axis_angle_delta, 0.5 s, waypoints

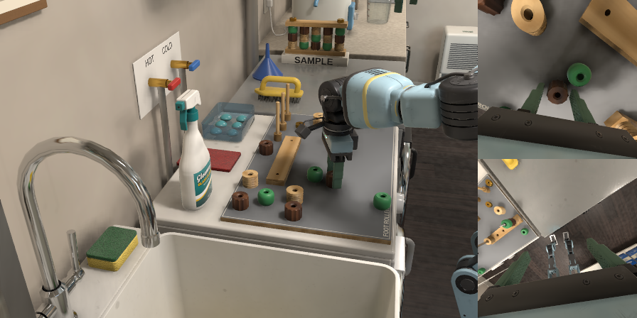R 428 -56 1173, 0 0 -100, 0 -100 0, 110. L 360 487 885, 0 -1 -100, 63 -78 1, 50. Base. Camera -92 1441 1509, 53 -69 -48, -80 -59 -3

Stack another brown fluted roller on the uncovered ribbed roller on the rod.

right position: 0.0 0.0 0.0
left position: 0.0 0.0 0.0; rotation: 0.71 -0.07 -0.70 0.5; gripper: 2.6
base: 0.0 0.0 0.0
